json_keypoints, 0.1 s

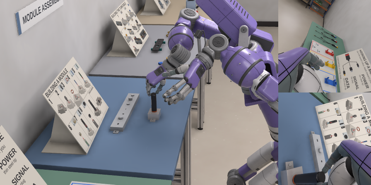R 494 6 124, 23 -36 -90, 81 59 -3, 13, tips 15 27 124, 15 66 126, 7 44 66, -10 41 59. L 378 482 372, 90 2 -43, 14 -95 26, 96, tips 15 12 123, 21 -106 124, 4 -106 125, -13 -107 122. Base. Camera 203 1880 988, 17 -89 -41, -99 -17 -5
{"right": {"points": [466.0, 49.1, 232.2, 481.0, -3.5, 124.2, 507.2, 15.7, 123.3], "thumb": [15.0, 27.4, 124.0], "index": [15.1, 65.6, 125.6], "middle": [6.7, 44.4, 66.3], "ring": [-10.3, 41.4, 59.2]}, "left": {"points": [269.3, 480.0, 423.3, 386.0, 426.8, 387.0, 369.3, 537.4, 356.3], "thumb": [15.0, 12.0, 123.1], "index": [21.1, -105.6, 124.2], "middle": [3.9, -106.2, 125.3], "ring": [-12.6, -106.9, 121.5]}, "base": [0.0, 0.0, 0.000]}

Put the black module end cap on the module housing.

{"right": {"points": [466.0, 49.1, 235.2, 479.1, -4.9, 127.3, 509.1, 17.1, 126.3], "thumb": [15.0, 24.0, 124.0], "index": [15.1, 70.1, 125.6], "middle": [6.7, 44.4, 67.2], "ring": [-10.3, 41.0, 60.6]}}
